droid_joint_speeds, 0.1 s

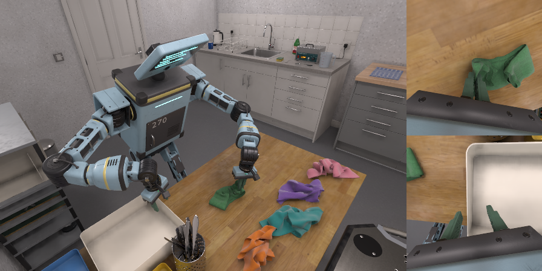R joints 87 66 -79 119 83 -81 38, 400 -292 897, -3 13 -99, 23 -96 -14, 55. L joints 88 20 -87 69 81 -76 16, 543 97 797, -8 -13 -99, -54 -83 15, 5. Torso joints 455. Base. Camera 1008 -600 1651, -61 58 -54, 71 70 -4

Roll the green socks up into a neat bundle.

[0.00, 0.00, 0.00, 0.00, 0.00, 0.00, 0.00, 0.50, 0.13, -0.07, -0.05, 0.34, -0.24, -0.15, 0.83, 0.97, 0.000, 0.000, 0.000, 0.00]
